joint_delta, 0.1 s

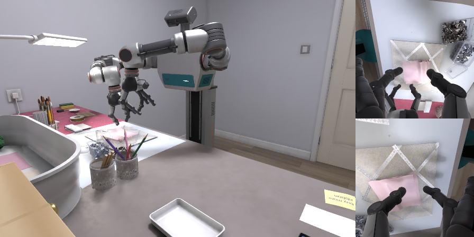R joints 86 14 -95 73 -85 82 60, 554 0 67, -9 9 -99, -100 1 10, 36, tips 0 -28 145, 23 103 129, 0 26 146, -23 100 131. L joints 106 30 -112 83 -72 77 47, 588 146 152, 0 -5 -100, 100 -1 0, 51, tips 0 35 145, 23 -103 129, 0 -34 147, -23 -102 129. Torso joints 599. Base. Camera 1163 927 373, -72 -64 -27, -66 75 -1

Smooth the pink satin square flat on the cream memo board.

R534521510517502521498499t500500500i500500500r500503497 L500500500500500500500501t500500500i500500500m500500500r500500500 B500500500
